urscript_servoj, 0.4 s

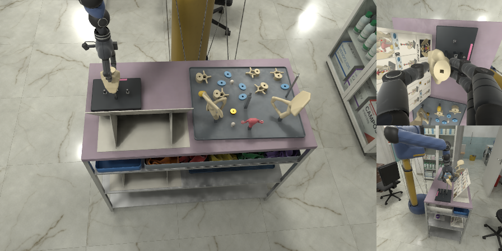R joints 89 129 -102 119 -71 -9 -65, 196 -825 1097, 12 -9 -99, -80 58 -15, 45, tips 0 -34 176, 15 32 178, -15 33 178. Torso joints 938. Base. Camera 1033 -1203 2159, -34 38 -86, 66 75 6
servoj([1.5544, 2.2478, -1.7726, 2.0759, -1.2410, -0.1653, -1.1430])
rq_move(180)
set_thumb([0.000, -0.034, 0.176])
set_index([0.015, 0.032, 0.178])
set_middle([-0.015, 0.033, 0.178])
set_torso([0.938])
set_base([0.000, 0.000, 0.0000])

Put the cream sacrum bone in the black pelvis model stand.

servoj([1.5567, 2.2463, -1.7951, 2.0689, -1.2208, -0.1736, -1.1516])
rq_move(205)
set_thumb([0.000, -0.023, 0.173])
set_index([0.015, 0.024, 0.176])
set_middle([-0.015, 0.024, 0.176])
set_base([0.000, 0.000, 0.0003])
